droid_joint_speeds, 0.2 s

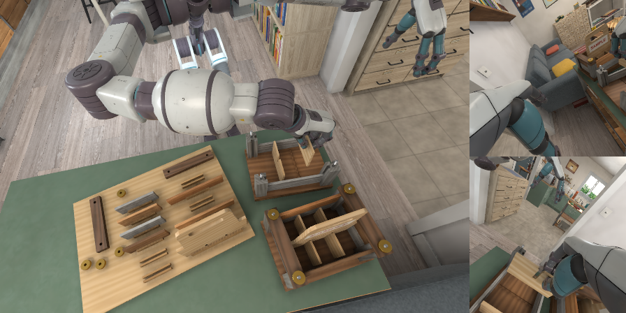R joints 133 22 -89 82 111 -57 -25, 800 133 952, 1 4 -100, 15 99 4, 0, tips 21 49 153, 33 70 154, 8 69 154. L joints 84 72 -13 110 72 -94 24, 679 499 1046, 0 1 -100, -100 -1 0, 119, tips 21 14 152, 30 -130 154, 6 -130 154. Torso joints 276. Camera 1088 -155 1523, -49 11 -86, 34 94 -7

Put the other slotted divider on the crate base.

[-0.12, -0.04, -0.10, 0.01, -0.15, 0.08, 0.01, 1.00, 0.000, 0.000, 0.000, 0.000, 0.000, 0.000, 0.000, 0.000, 0.000, -0.02, 0.01, 0.01, 0.00, 0.00, 0.01, 0.00, 0.00, 0.000, 0.000, 0.000, 0.000, 0.000, 0.000, 0.000, 0.000, 0.000, 0.002]
